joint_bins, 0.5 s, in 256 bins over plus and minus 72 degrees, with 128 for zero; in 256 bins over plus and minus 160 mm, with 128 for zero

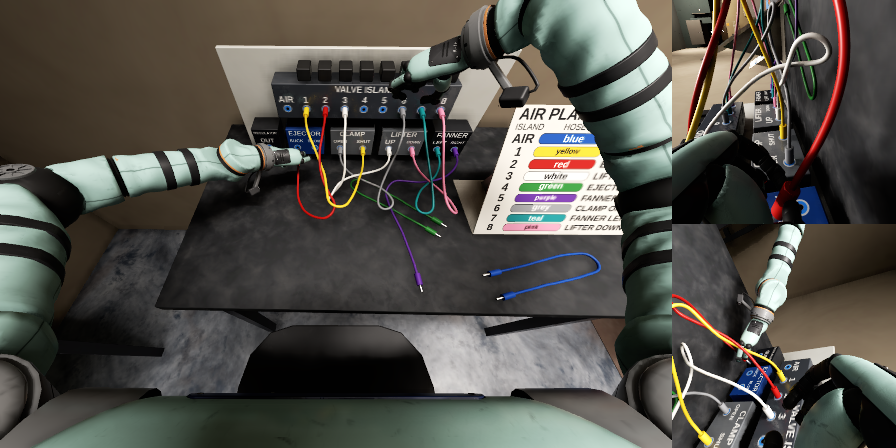R joints 68 56 -27 108 108 -90 -2, 525 -136 294, 45 -3 -89, 17 98 6, 13, tips 14 21 90, 14 58 91, 6 36 62. L joints 72 54 -83 86 -32 2 60, 625 105 69, 75 -16 -65, 2 98 -22, 3, tips 14 -27 91, 16 -48 91, 6 -38 52. Torso joints 259. Base. Head 0 52. Camera 124 0 521, 52 0 -85, 0 -100 0

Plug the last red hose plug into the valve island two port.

128 128 128 128 128 128 128 43 128 128 128 128 128 128 128 128 128 133 126 122 124 131 132 131 0 128 128 128 128 128 128 128 128 128 128 128 128 128 128 128
